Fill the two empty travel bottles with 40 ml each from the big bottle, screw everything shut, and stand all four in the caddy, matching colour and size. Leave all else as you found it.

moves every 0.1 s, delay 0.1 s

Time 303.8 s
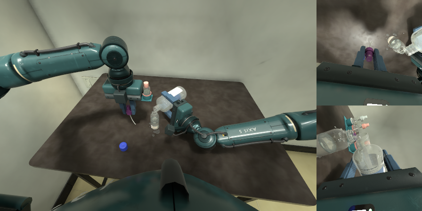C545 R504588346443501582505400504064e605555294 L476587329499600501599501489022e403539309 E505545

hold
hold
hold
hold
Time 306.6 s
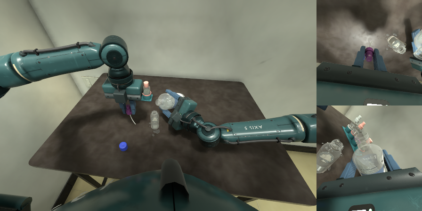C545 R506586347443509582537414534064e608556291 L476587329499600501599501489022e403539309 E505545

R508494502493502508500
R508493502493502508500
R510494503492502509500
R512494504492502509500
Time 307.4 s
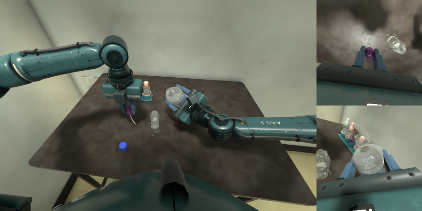C545 R515581350446513583559436549064e615555284 L476587329499600501599501489022e403539309 E505545

R513497504491502511500
R513498503492502511500
R513498503492503510500
R512500502492503510500
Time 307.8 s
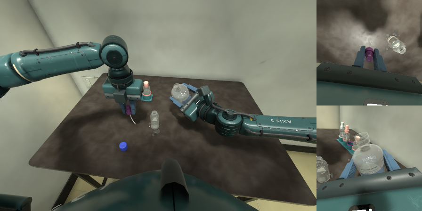C545 R520579351446515583570453554064e619555280 L476587329499600501599501489022e403539309 E505545

R510500502493502510500
R510503501493502510500
R509502501493502510500
R507503501494502509500
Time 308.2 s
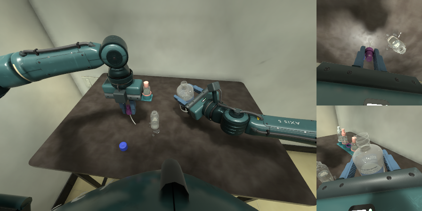C545 R525579352447516583578470555064e622556276 L476587329499600501599501489022e403539309 E505545

R505504501494502508500
R504505500494502508500
R505505500495502508500
R504506499496502507500
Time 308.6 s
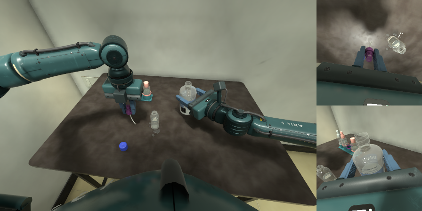C545 R527581353447517583582486555064e623558274 L476587329499600501599501489022e403539309 E505545

R502507499496501506500
R500507499497501505500
R501507499497501504500
R500506499498501503500
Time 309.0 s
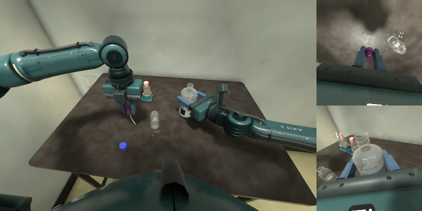C545 R529584353447517583584496554064e623561272 L476587329499600501599501489022e403539309 E505545

R500504500499500502500
R500504500
R500503501500500501500
R500503500
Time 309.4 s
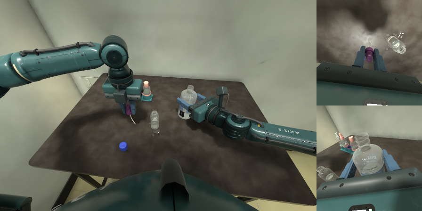C545 R529586353447517583584500554064e623562271 L476587329499600501599501489022e403539309 E505545

hold
hold
R500503500500500500524
hold
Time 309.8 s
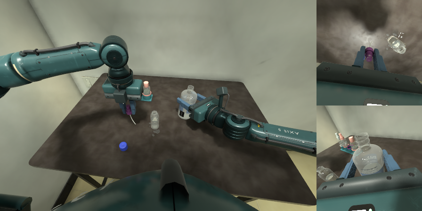C545 R529586353447517583584501554064e623563271 L476587329499600501599501489022e403539309 E505545

hold
R499500500500500500500
R500500500
hold
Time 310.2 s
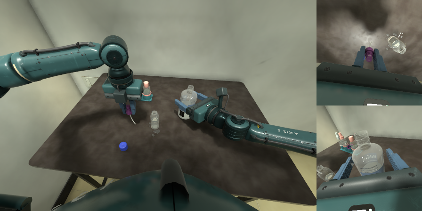C545 R529587353447517583584501554088e623563271 L476587329499600501599501489022e403539309 E505545

hold
hold
hold
R504500495 L500497500500498500500
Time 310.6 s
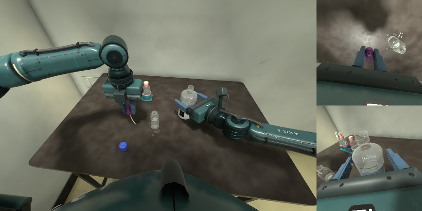C545 R529587353447517583584501554088e623563271 L476587329499600501599501489022e403539309 E505545

R508499489 L500494500500496500500
R511499482 L501491499500495500500
R512499479 L501490499500494500500
R513499478 L500489500500492500500
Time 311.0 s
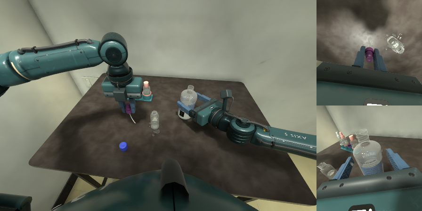C545 R532586349447517583584501554088e625562267 L476584329499600501600501493022e403538309 E505545

R513498480e511491480 L500488501500491500500e500491500
R511499483 L500486501500491500500
R508500486500500500466 L501485500500490500500
R505502487500499500500 L502484500500489500500
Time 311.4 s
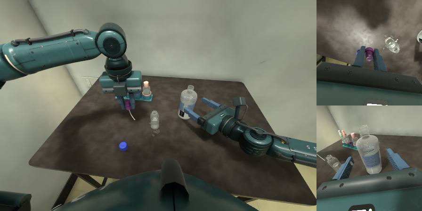C545 R537586340447517583584501554088e630559258 L476579329499600501600501505022e404535309 E505545

R501502487500498500500 L504483500500489500500
R497504486499497500500 L505483500500489500500
R491505484499497500500 L506483500500488500500
R486507483499496499500 L508484500500487500500
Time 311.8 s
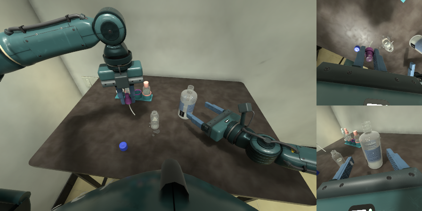C545 R537587334445518582583501556088e631559254 L478572329499600501598501521022e405531310 E505545

R482508482500496499500 L511485499500487500500
R480509483500495500500 L514489499500488500500
R478510484499495500500 L515493500500488500500
R476511485499495499500 L516496500500488500500
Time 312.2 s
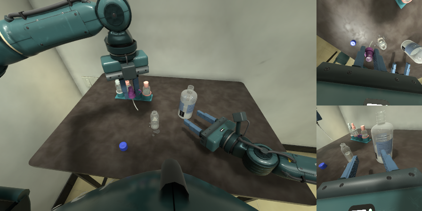C545 R531590327441518578580501560055e630562255 L482566329499600501592501539022e410528312 E505545

R474512486499495499500 L516498499500488500500
R473513488499494500500 L516501499500489500500
R473514491499495500500 L516502500500490499500
R474512495500496499500 L515503501500491499500
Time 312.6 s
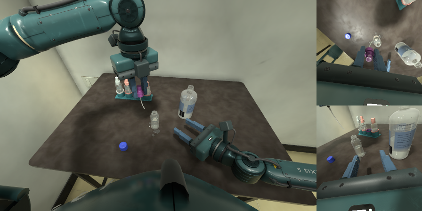C545 R520595321435520573575501566054e626568260 L489565329498600500584502554022e416526314 E505545

R475511499500496499500 L512504500500491500500
R478508503 L511504499500492500500e510497503
R482506506 L510504499500493500500e508496502
R486503507 L508503500500494500500
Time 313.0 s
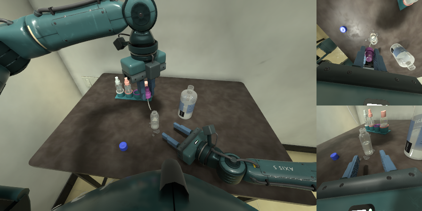C545 R510600321431521570571501570054e620574267 L494567329499600500576501565022e420526316 E505545

R489502507 L507502501500495500500
R493501505 L504501501
hold
hold
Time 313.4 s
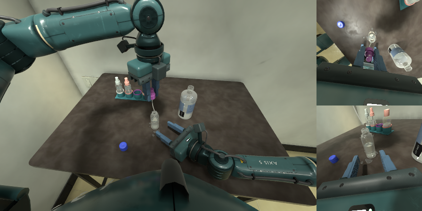C545 R505601323431521570571501570054e616577272 L497568330498600500572501570022e423525317 E505545

hold
R496500504
R492501508
R488502513e489500515
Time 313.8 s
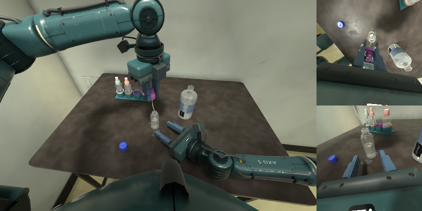C545 R504601324431521570571501570054e615577273 L497568330499600500572501570022e423525317 E505545

R487503516
R485503517
R485502516
R487501513
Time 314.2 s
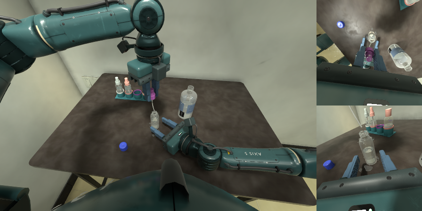C545 R499602330431521570571501570054e610578279 L497568330498600500572501570022e423525317 E505545

R490501510
R494501506
hold
hold
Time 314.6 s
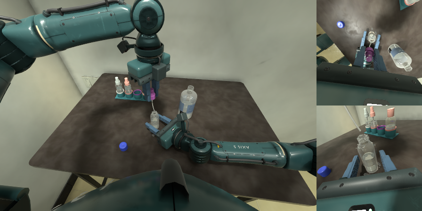C545 R494603335431521570571501570054e605578283 L497568330498600500572501570022e423525317 E505545

R501500500500500500460
R500500500500500500460
R500500500500500500460
R500500500500500500460
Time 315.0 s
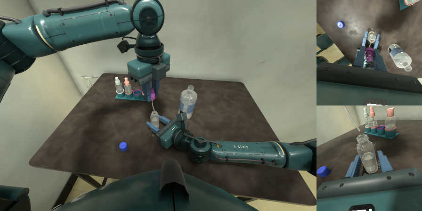C545 R494603335431521570571501570040e605578283 L497568330499600500572501570022e423525317 E505545

hold
hold
hold
hold
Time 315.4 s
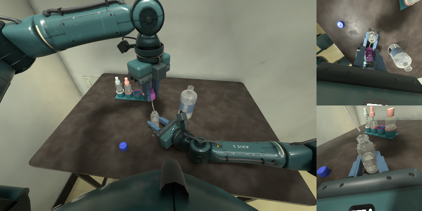C545 R494603335431521570571501570033e605578283 L497568330499600500572501570022e423525317 E505545

L500503500
L501505500
L501508500
L502509501
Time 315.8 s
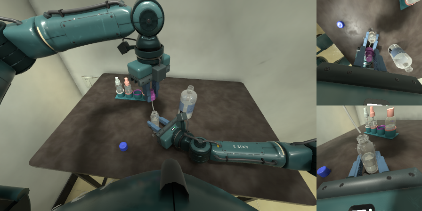C545 R494603335431521570571501570033e605578283 L497569330498600500572501570022e423526317 E505545

L501509501
L501507500
L500506500
L500506501
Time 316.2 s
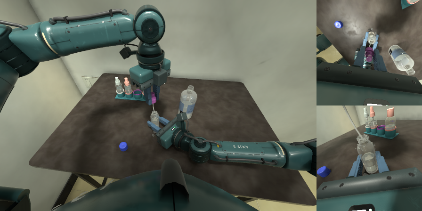C545 R494603335431521570571501570033e605578283 L498573330498600500572501570022e423527317 E505545

L501508502
L502509503
L502511503
L502512502
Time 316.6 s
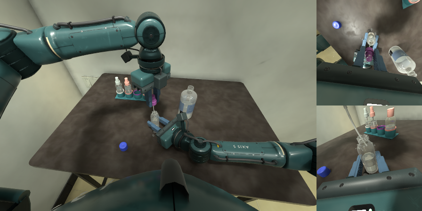C545 R494603335431521570571501570033e605578283 L498576330498600500572501570022e423529318 E505545

L501513501
L500513501
L500513501
L500512501
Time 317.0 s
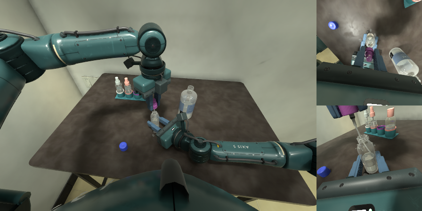C545 R494603335431521570571501570033e605578283 L499581331498600500572501570022e424532318 E505545

L501511500
L501509499
L501507499
L500506500
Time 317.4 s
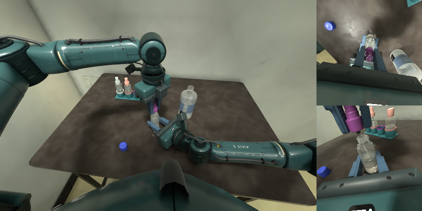C545 R494603335431521570571501570033e605578283 L499586331498600500572501570022e424534318 E505545

hold
hold
L500500500
hold
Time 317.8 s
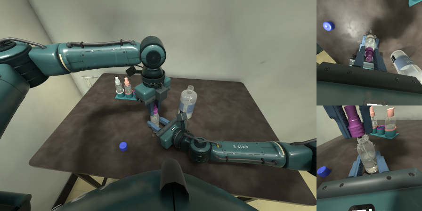C545 R494603335431521570571501570033e605578283 L499587331498600500572501570022e424535318 E505545

hold
hold
hold
hold
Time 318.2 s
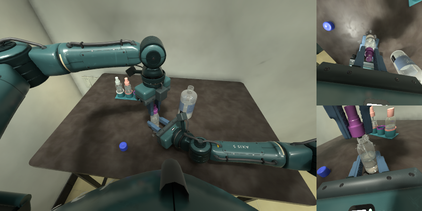C545 R494603335431521570571501570033e605578283 L499587331499600500572501570022e424535318 E505545

hold
hold
hold
L500501501
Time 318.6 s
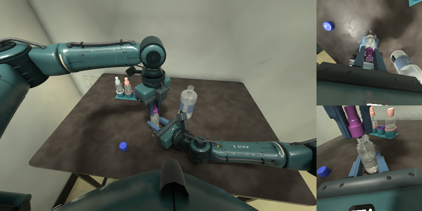C545 R494603335431521570571501570033e605578283 L499587331499600500572501570022e424535318 E505545

hold
L500502502
L500502502
hold
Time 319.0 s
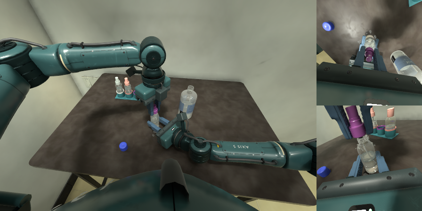C545 R494603335431521570571501570033e605578283 L499588332499600500572501570022e424535318 E505545

hold
hold
hold
hold
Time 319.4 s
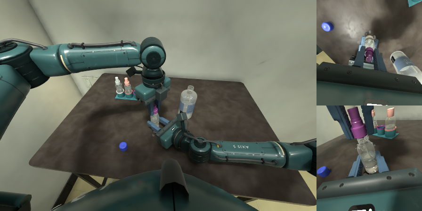C545 R494603335431521570571501570033e605578283 L499588332499600500572501570022e424536318 E505545

hold
hold
hold
hold
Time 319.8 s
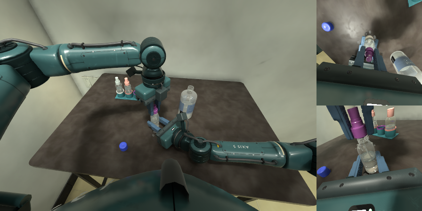C545 R494603335431521570571501570033e605578283 L499588332499600500572501570022e424536318 E505545

hold
L501500500500499500500
L501500501500497500500
L501502501500495500500
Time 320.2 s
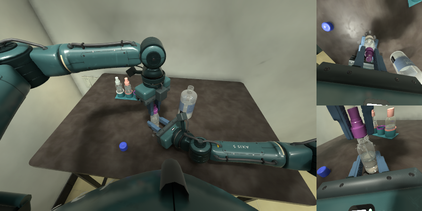C545 R494603335431521570571501570033e605578283 L499588332499600500571501570022e424536318 E505545

L500503501500493500500
L501503501500491500500
L501503501500489500500
L500504500500488500500
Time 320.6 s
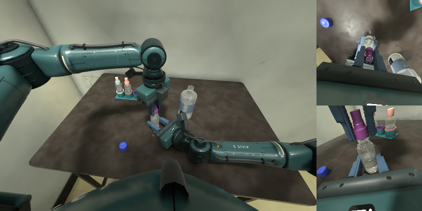C545 R494603335431521570571501570033e605578283 L499589332499600500564501577022e424536319 E505545

L500506500500487500500e500500500
L500507500500486500500e500500500
L500508500500488500500e500501500
L501508500500493499500
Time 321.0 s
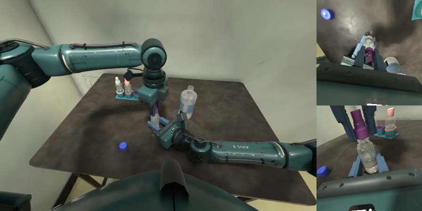C545 R495603335431520570571501570033e605579283 L499589333498600499549502587023e424535319 E505545

L501508500500497499500
hold
hold
hold
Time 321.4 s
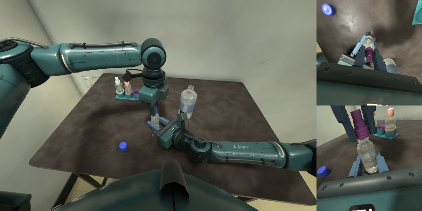C545 R495603335431520570571501570033e605579283 L499589333499600499543501590023e424535319 E505545

L501508500500519500500
L501508500500537500500
L500508501500546500500
L499509501500547500500
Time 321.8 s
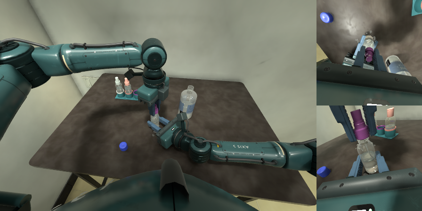C545 R494603335432521570572501570033e605578283 L500589333498600499564501577023e425536319 E505545

L499509501500547500500e500502500
L499509501500547500500
L499509500500547500500
L498509500500547500500
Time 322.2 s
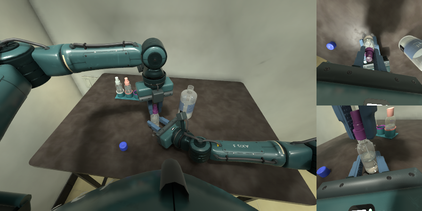C545 R494602335432521570572501570033e605578283 L500589332499600500598501521022e425536319 E505545

L498509500500547500500
L498509501500547500500
L499508501500547500500e500502500
L500502501500547500500e500499500
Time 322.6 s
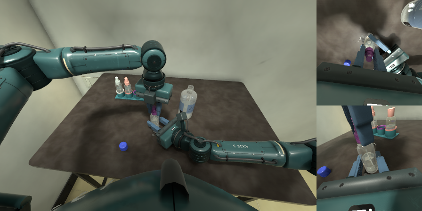C545 R494602335431521570571501570033e605578283 L498590331499600501590501456023e424538319 E505545

L500503501500547500500
L500503501500547500500
L499502501501546500500
L499502501501546500500e501498500
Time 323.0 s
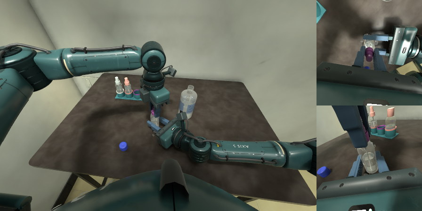C545 R494602335431521570571501570033e605578283 L498591331501600501543501410022e424538319 E505545

L499502502500546501500
L500502502500547501500
L500502502501547500500
L500502501501546500500
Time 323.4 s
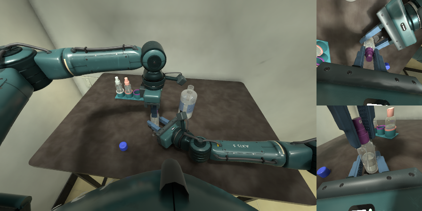C545 R494602335432521570572501570033e605578283 L497590331501600500478500402022e424538319 E505545

L500502501501546500500
L500502501501546500500e500499500
L500502501501547500500
L500502502501547500500
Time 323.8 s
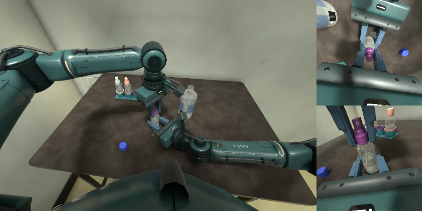C545 R494602335432521570572501570033e605578283 L497591332501600500423501436022e424539319 E505545

L500502502501547500500
L500502502501546500500
L500502502501546500500e501498500
L500502502501546499500
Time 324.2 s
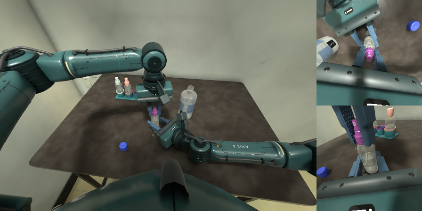C545 R494603335432521570572501570033e605578283 L497591333501600499400501498022e424540319 E505545

L500502502501547499500
L500502502501547500500
L500502502501546500500
L500502501500543499500
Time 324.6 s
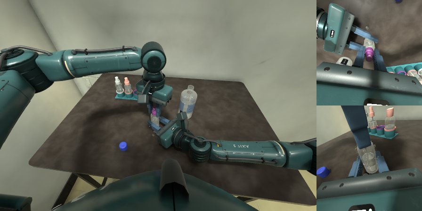C545 R495602335432521570572501570033e605578283 L498591333500600498420501560022e424539319 E505545

L500502501500528499500e500500500
hold
L501502501
L501502501500501500500
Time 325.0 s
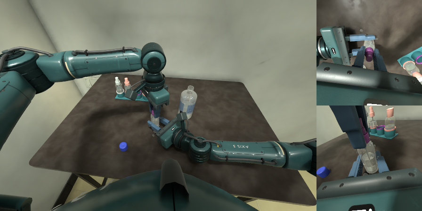C545 R495603335432521570572501570033e605578283 L498591333500600498450501587022e424540319 E505545

hold
hold
hold
hold
